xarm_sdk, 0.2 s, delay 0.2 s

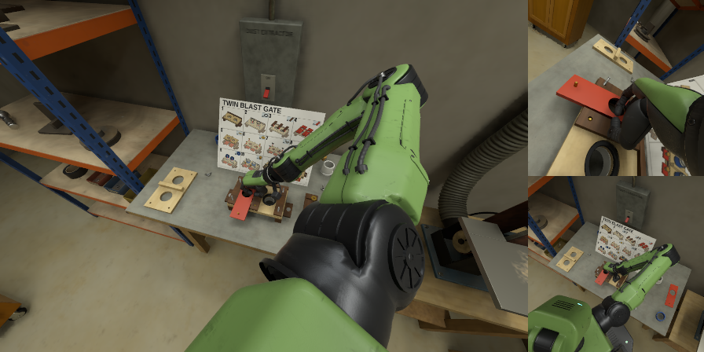R 376 -309 55, 5 0 -100, 94 33 4, 0, tips 19 36 106, 20 54 108, 7 45 63, -10 43 56. Base. Head -49 52. Camera 100 -57 636, 41 -47 -78, -75 -66 0
arm.set_servo_cartesian([376.4, -309.4, 54.6, 177.5, 0.6, 109.2])
arm.set_gripper_position(0)
arm.move_thumb(19.1, 36.0, 105.7)
arm.move_index(20.5, 53.9, 107.6)
arm.move_middle(6.5, 44.6, 63.2)
arm.move_ring(-9.9, 43.5, 55.9)
base.move(0.0, 0.0, 0.0)
head.move(-48.7, 51.6)

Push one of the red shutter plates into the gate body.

arm.set_servo_cartesian([378.0, -309.3, 54.6, 177.7, -0.2, 109.2])
arm.move_thumb(20.7, 44.3, 101.5)
arm.move_index(20.6, 45.5, 102.3)
arm.move_middle(6.5, 44.6, 63.1)
arm.move_ring(-9.9, 43.6, 56.0)
